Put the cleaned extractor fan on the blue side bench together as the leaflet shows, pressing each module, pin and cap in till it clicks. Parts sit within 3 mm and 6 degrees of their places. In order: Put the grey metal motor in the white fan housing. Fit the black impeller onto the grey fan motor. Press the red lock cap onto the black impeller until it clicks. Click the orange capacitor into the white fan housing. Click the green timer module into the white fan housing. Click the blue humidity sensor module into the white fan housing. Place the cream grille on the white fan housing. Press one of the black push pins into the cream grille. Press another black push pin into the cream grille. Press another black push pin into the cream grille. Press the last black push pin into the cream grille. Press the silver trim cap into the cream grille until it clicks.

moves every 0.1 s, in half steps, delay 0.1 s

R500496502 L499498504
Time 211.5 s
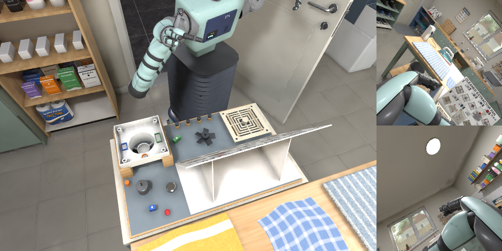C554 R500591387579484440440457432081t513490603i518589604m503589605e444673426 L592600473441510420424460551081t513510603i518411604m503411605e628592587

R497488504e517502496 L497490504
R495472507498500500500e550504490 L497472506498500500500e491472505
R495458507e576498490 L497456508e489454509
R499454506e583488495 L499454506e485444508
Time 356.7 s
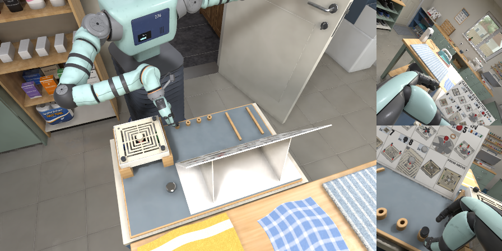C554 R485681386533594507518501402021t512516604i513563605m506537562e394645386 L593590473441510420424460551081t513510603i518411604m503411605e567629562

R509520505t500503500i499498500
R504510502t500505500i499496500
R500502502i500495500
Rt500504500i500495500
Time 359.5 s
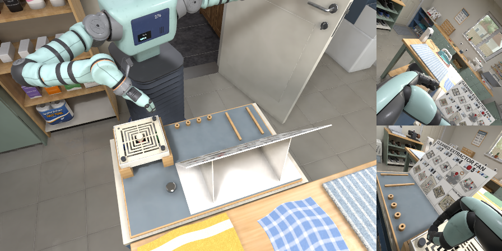C554 R464651377523594526576500435005t513526604i513549605m506537553e366624393 L593590473441510420424460551081t513510603i518411604m503411605e567629562

R436488478500464500500
R432496479500464500500
R428504481500462500500
R426516480500462502500
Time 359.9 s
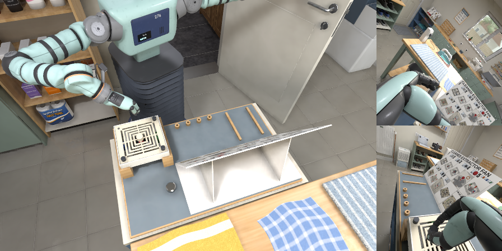C554 R448649371515594531592498461005t513526604i513549605m506537552e356621399 L593590473441510420424460551081t513510603i518411604m503411605e567629562

R426534480500466502500
R434548483502470502500
R457548490502478502500
R478540495499488504500
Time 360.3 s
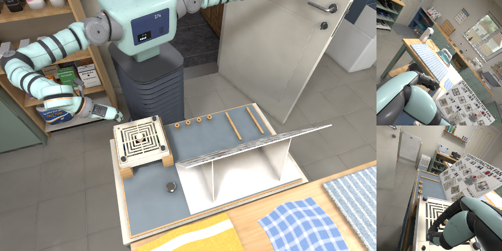C554 R435658368508594534598498482005t513526604i513549605m506537552e353624402 L593590473441510420424460551081t513510603i518411604m503411605e567629562

R492522501
R498506502
hold
hold
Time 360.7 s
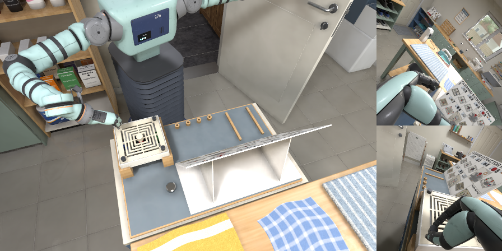C554 R434661367506594534599500484005t513526604i513549605m506537552e353626401 L593590473441510420424460551081t513510603i518411604m503411605e567629562

hold
hold
R498498504t502511496
R499498504
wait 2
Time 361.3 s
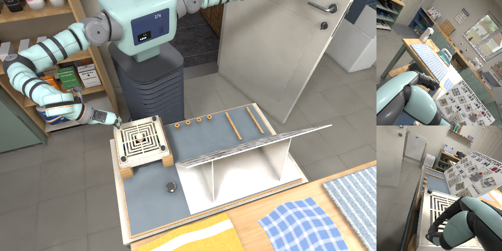C554 R435661368506594534599500484004t513526604i513549605m506537552e353626401 L593590473441510420424460551081t513510603i518411604m503411605e567629562

hold
R498500504500500498500
R498502504499500496500
R498508504
